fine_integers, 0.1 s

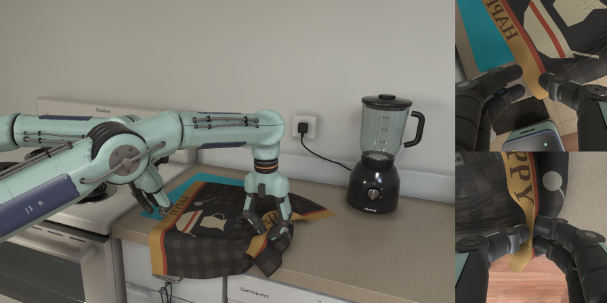R 681 -649 67, 6 -6 -100, 0 -100 6, 2, tips 0 -13 175, 15 11 177, -15 12 177. L 650 -329 80, 42 1 -91, -30 -94 -15, 19, tips 0 22 177, 15 -21 178, -15 -20 178. Camera -138 -862 569, 88 35 -32, 38 -93 1
68074,-64882,6650,30843,55,917,180,0,-1295,17532,1517,1098,17702,-1517,1172,17722,64961,-32925,8003,-29468,5067,-6522,1930,0,2157,17653,1517,-2064,17762,-1517,-1983,17776

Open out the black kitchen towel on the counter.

68068,-64874,6648,30849,53,904,18,0,-461,17196,1517,453,17465,-1517,547,17500,65408,-34592,6083,-29459,5085,-6654,1988,0,2184,17663,1517,-2104,17775,-1517,-2023,17789
